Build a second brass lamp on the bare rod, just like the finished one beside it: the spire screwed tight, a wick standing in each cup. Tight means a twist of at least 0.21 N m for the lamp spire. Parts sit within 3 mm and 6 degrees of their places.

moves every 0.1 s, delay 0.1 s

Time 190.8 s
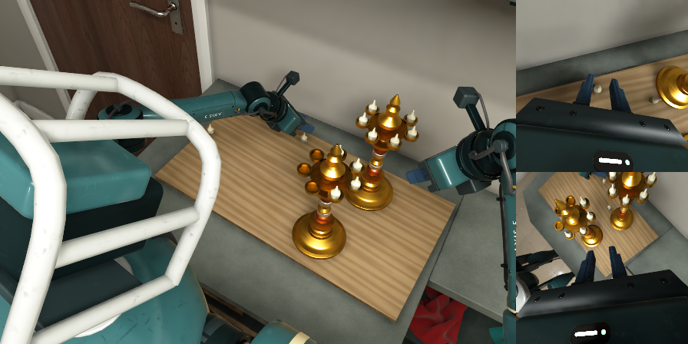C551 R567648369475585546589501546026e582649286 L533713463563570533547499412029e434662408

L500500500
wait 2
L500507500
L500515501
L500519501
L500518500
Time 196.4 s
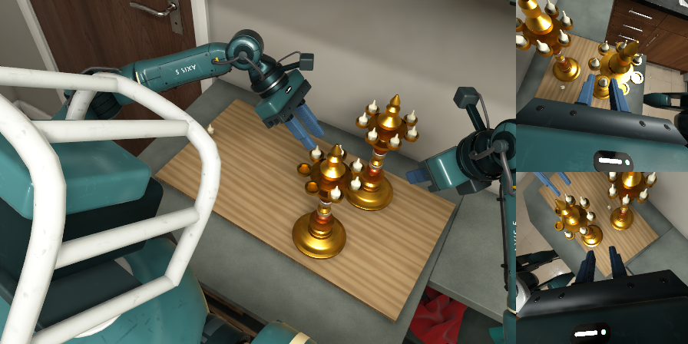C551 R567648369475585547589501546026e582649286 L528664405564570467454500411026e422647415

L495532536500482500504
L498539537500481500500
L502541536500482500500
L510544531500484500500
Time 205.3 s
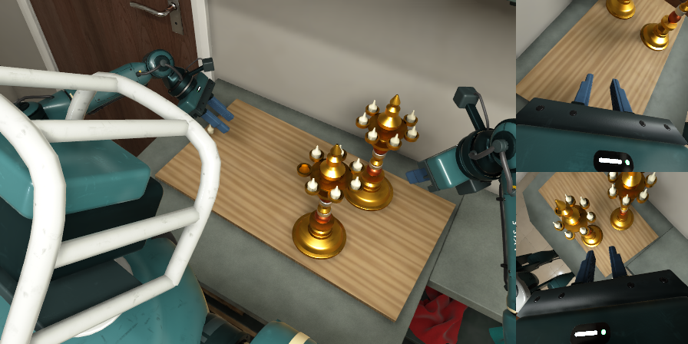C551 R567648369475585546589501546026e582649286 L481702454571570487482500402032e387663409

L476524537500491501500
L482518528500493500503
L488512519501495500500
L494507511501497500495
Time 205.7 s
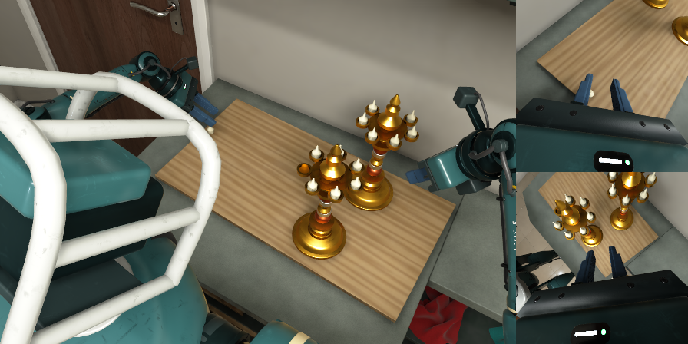C551 R567648369475585546589501546026e582649286 L471711469571570496495500400035e390665409

L497504506500498500500
hold
hold
L500500500
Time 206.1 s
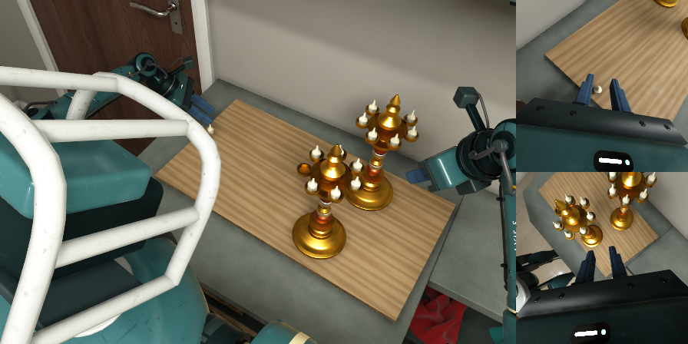C551 R567648369475585546589501546026e582649286 L471713470572570497496500400030e391665409

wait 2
L500507500
L500515500
L500519500
L500518500
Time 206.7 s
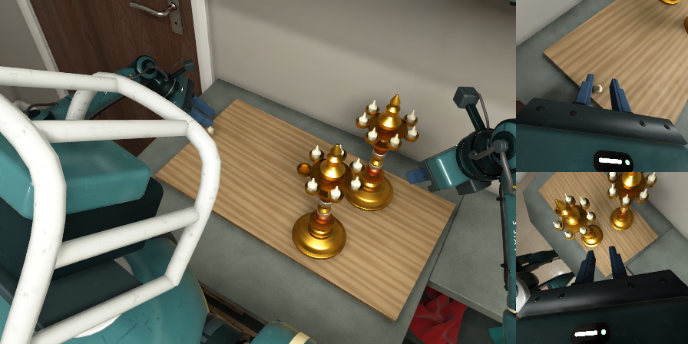C551 R567648369475585546589501546026e582649286 L471717471572570497496500400030e392667409

L500517500
L500514500
L500508500
L500503500
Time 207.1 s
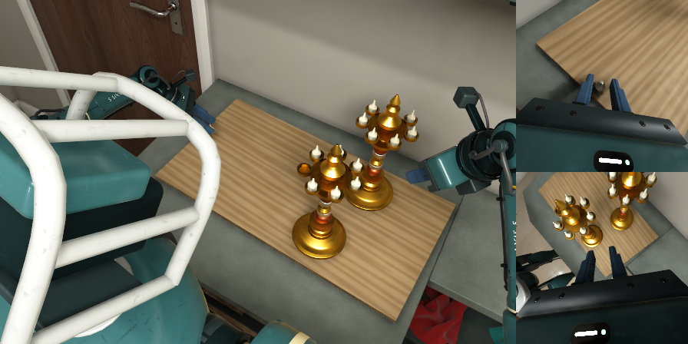C551 R567648369475585546589501546026e582649286 L471723470572570497496499400030e394670408

hold
L500500500500500500477
hold
hold
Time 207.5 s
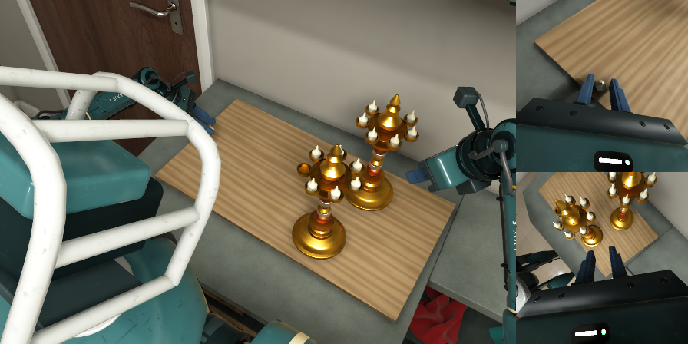C551 R567648369475585546589501546026e582649286 L471724471572570497496500400020e395670408

hold
hold
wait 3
L500489500
L500476499
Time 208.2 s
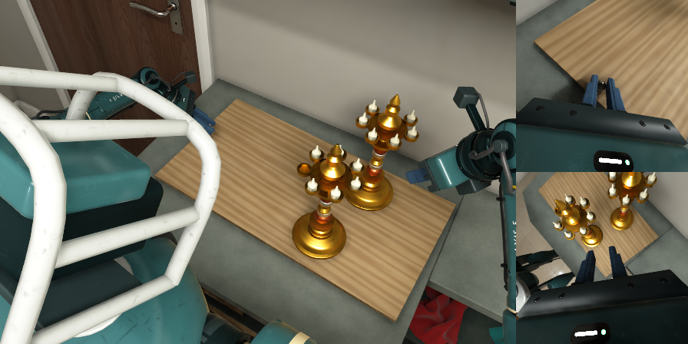C551 R567648369475585546589501546026e582649286 L471722471572570497496499400016e394669408

L503463495
L508457490e483480503
L515460479
L522468469500501500500
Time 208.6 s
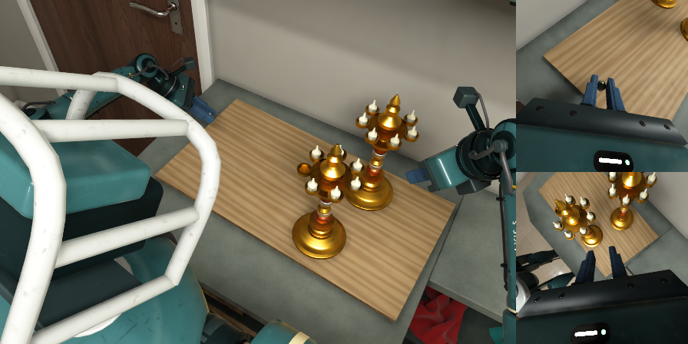C551 R567648369475585546589501546026e582649286 L473707467571570498497500400016e387662409

L526473463
L527474462500501500500
L527474462
L527475462500502500500
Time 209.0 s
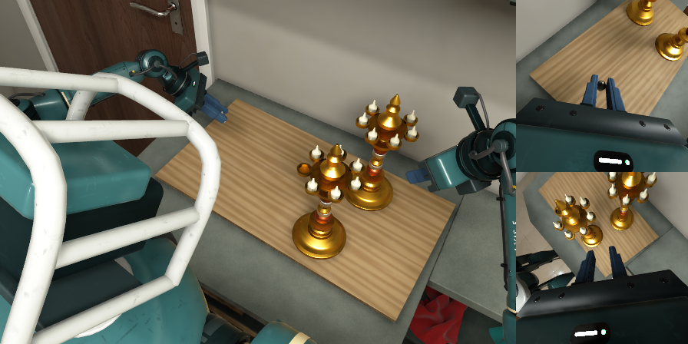C551 R567648369475585546589501546026e582649286 L484695452571570497496500400016e384658410

L527475461499504500500
L527475461499505500500
L527475461500506500500
L526475462500507500500
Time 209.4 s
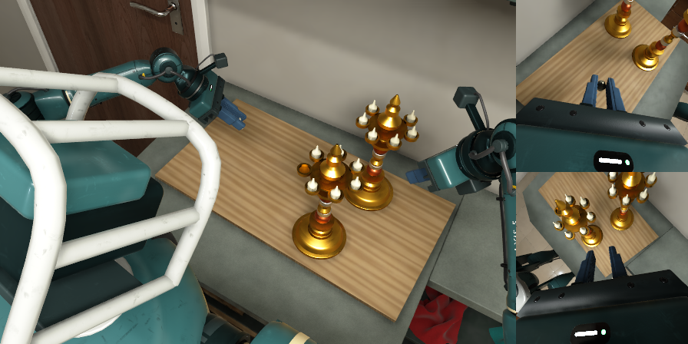C551 R567648369475585546589501546026e582649286 L495684435571570493490500400016e388655412

L526475461500508500500
L527474461500510500500
L527474460500512500500
L526474460499513499500
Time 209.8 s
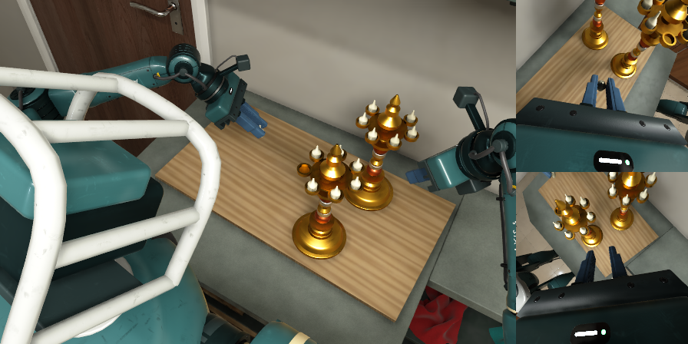C551 R567648369475585546589501546026e582649286 L507673418569570484477500403016e398652414

L526475460499513499500
L526475460500513500500
L525476461500513500500e534485502
L523479463500513500500e532486500
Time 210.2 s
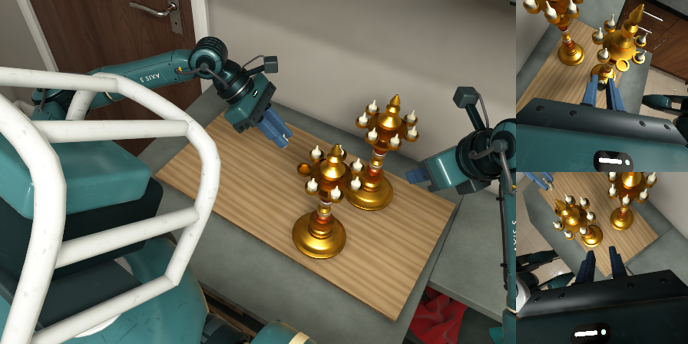C551 R567648369475585546589501546026e582649286 L518663401565570470459500409016e413647416

L517494473500510500500e525496498
L511508483500506499500
L505516492
L502516498500501500500
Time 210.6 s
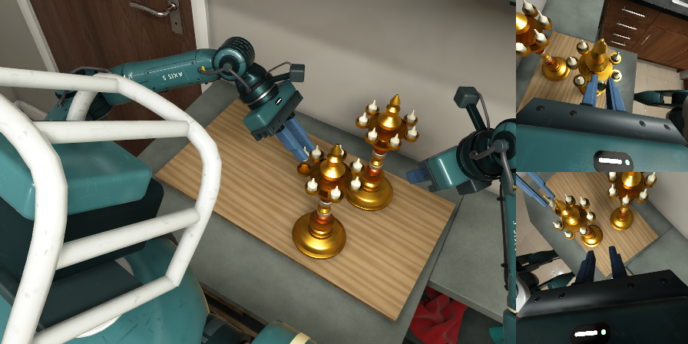C551 R567648369475585546589501546026e582649286 L524662390561570463447500415016e420648415

L500514500
L500512500
hold
hold
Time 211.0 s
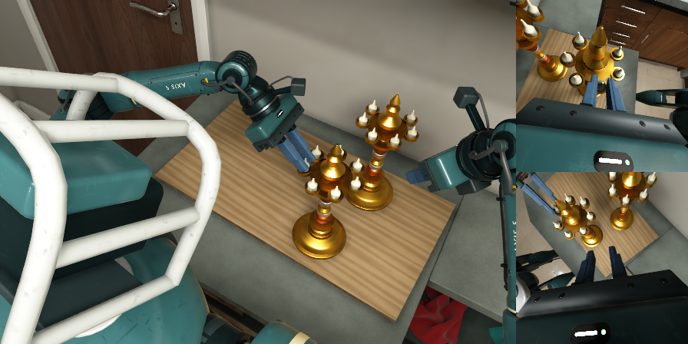C551 R567648369475585546589501546026e582649286 L524667390560570462447500415016e419650415

L500500500
hold
L500500500500500500515
L500500500500500500510
hold
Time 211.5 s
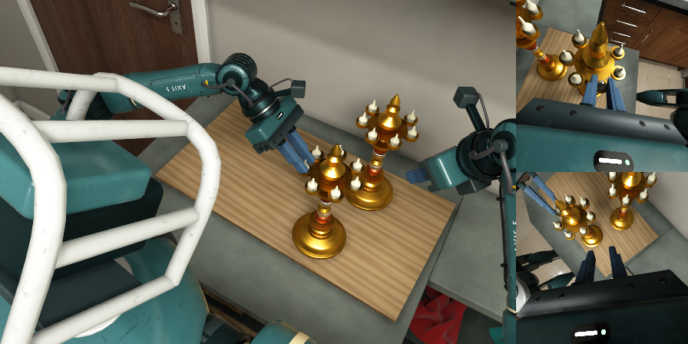C551 R567648369475585546589501546026e582649286 L524667390560570462447500415026e419650415

hold
L499498501
L497489502
L494480503500499500500
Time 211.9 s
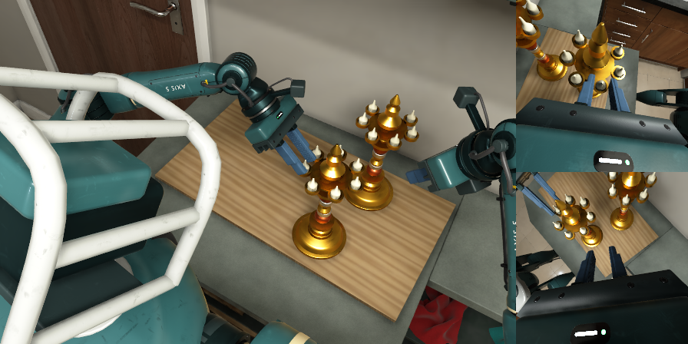C551 R567648369475585546589501546026e582649286 L524666390560570462447500415026e419649415

L487479505500496500500
L479483507500492500500
L470490508500487500500
L465497508500483500500
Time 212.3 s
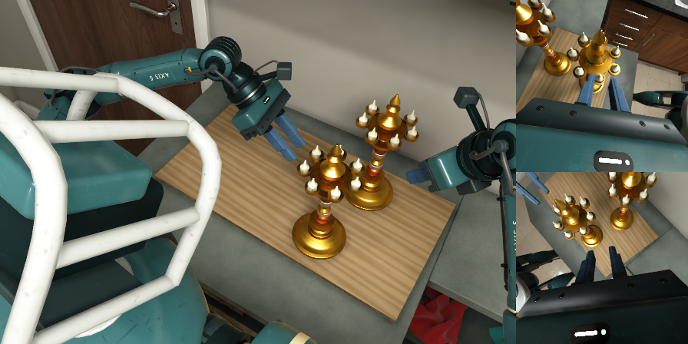C551 R567648369475585546589501546026e582649286 L515659393565570470457500410026e409646416

L464500508500483500500
L466500508500484500500
L473500506500487500500
L481500504500491500500
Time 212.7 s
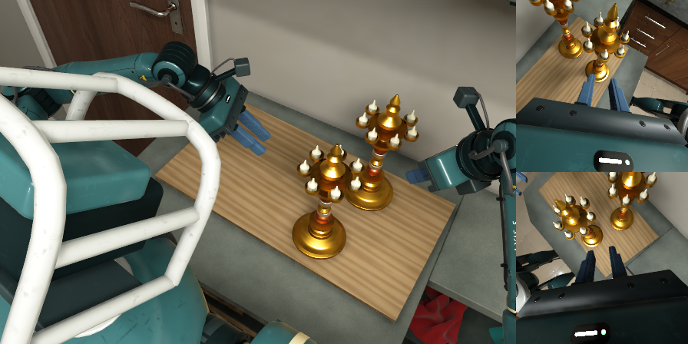C551 R567648369475585547589501546026e582649286 L500658396570570487481501402026e392645414

L490501502499495501500
hold
L500500500500500500500
hold
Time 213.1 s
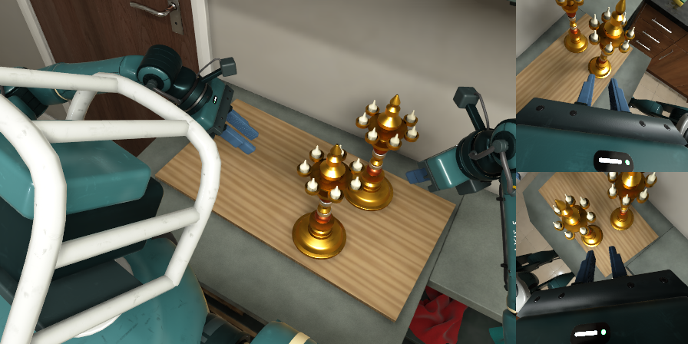C551 R567648369475585546589501546026e582649286 L499659397570570489484500401026e389644414

hold
hold
hold
hold
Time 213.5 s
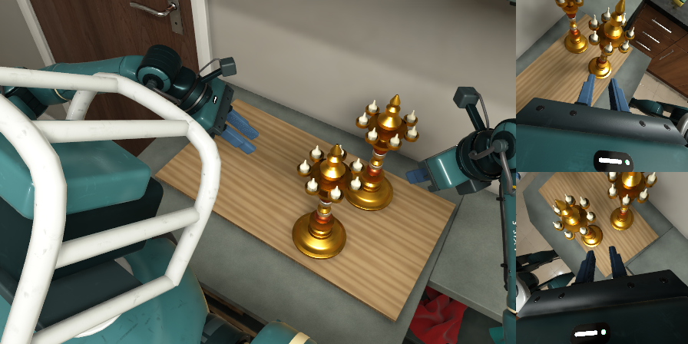C551 R567648369475585546589501546026e582649286 L499659397571570489484500401026e389644414

hold
hold
hold
hold
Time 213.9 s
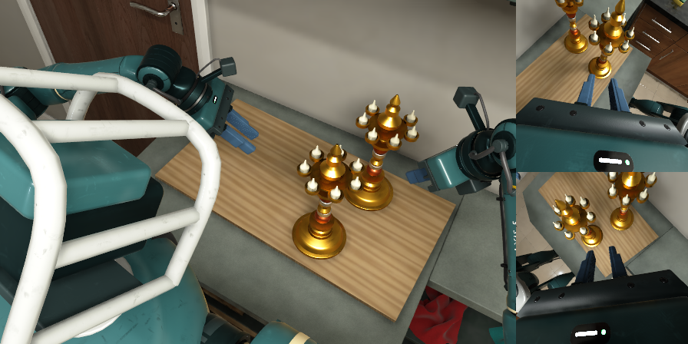C551 R567648369475585546589501546026e582649286 L499659397571570489484500401026e389644414

done
